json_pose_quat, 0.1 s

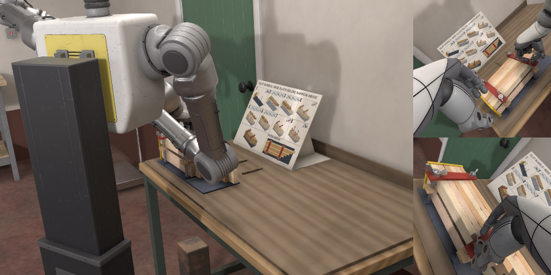R 478 92 154, -1 0 -100, 100 6 -1, 10, tips 16 31 123, 19 66 123, 7 48 69, -11 45 62. L 521 340 315, -7 -7 -100, -66 75 0, 40, tips 14 -23 135, 24 -79 136, 6 -79 135, -11 -79 132. Base. Camera -868 -929 716, 79 54 -31, 54 -84 -8
{"right": {"position": [0.478, 0.092, 0.154], "rotation": [0.002, -0.687, -0.726, 0.004], "gripper": 0.010, "thumb": [0.016, 0.031, 0.123], "index": [0.019, 0.066, 0.123], "middle": [0.007, 0.048, 0.069], "ring": [-0.011, 0.045, 0.062]}, "left": {"position": [0.521, 0.340, 0.315], "rotation": [0.046, 0.350, -0.935, 0.019], "gripper": 0.040, "thumb": [0.014, -0.023, 0.135], "index": [0.024, -0.079, 0.136], "middle": [0.006, -0.079, 0.135], "ring": [-0.011, -0.079, 0.132]}, "base": [0.000, 0.000, 0.000]}

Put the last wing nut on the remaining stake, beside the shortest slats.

{"right": {"position": [0.485, 0.101, 0.161], "rotation": [0.002, -0.625, -0.781, 0.004], "gripper": 0.016, "thumb": [0.015, 0.026, 0.122], "index": [0.018, 0.074, 0.123], "middle": [0.007, 0.047, 0.072], "ring": [-0.011, 0.044, 0.065]}, "left": {"position": [0.522, 0.340, 0.314], "rotation": [0.047, 0.350, -0.935, 0.019], "thumb": [0.014, -0.022, 0.134], "middle": [0.006, -0.078, 0.135]}}
